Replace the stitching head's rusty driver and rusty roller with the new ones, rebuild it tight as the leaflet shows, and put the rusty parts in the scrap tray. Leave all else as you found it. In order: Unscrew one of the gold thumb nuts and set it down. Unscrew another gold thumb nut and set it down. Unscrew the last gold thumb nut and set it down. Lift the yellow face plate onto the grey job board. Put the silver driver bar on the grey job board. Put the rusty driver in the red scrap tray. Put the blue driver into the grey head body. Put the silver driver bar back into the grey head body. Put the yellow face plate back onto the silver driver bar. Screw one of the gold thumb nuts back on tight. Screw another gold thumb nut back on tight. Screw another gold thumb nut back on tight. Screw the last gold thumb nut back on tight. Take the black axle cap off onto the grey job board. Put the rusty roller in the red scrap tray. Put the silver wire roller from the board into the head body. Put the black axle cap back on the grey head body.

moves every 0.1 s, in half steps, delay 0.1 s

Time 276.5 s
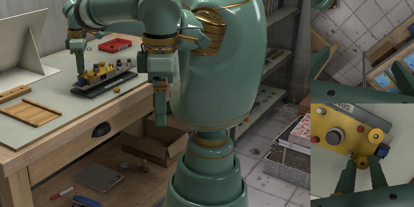C526 R429637603500600500484500401024e461561665 L501593436499600501499501400110e462555494

R501502502500606500500e499520507
R501502502500606500500
R501502502500606500500
R501502502500604500500
R501502502500606500500
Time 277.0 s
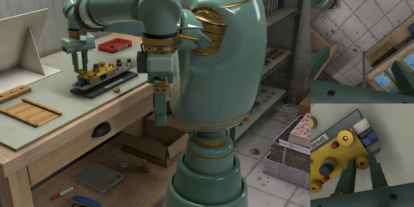C526 R429637603500600500409500458024e461565667 L501593436499600501499501400110e462555494

R501502502499608498500
R502502504499604498500
R502502504500606500500
R502502504500608500500
R502502504499606498500
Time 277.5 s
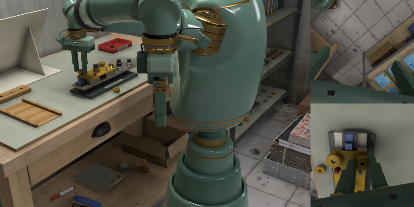C526 R429637603499600500415500552024e461570668 L501593436499600501499501400110e462555494

R504502503499604498500
R504502503499606498500
R504502503499606498500
R504502503499606498500
R503502501499606498500
